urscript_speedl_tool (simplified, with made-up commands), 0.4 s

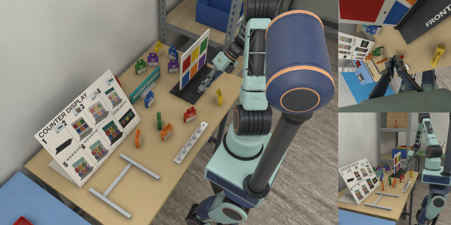R 166 1048 975, -57 78 -26, 64 62 45, 6. Base. Camera 2018, 0 79 62, 100 0 0

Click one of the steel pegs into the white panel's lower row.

speedl(in_tool([0.056, 0.027, -0.018, 0.51, 0.50, 0.15]), a=5)
rq_move(255)
set_base([0.000, 0.000, 0.000])
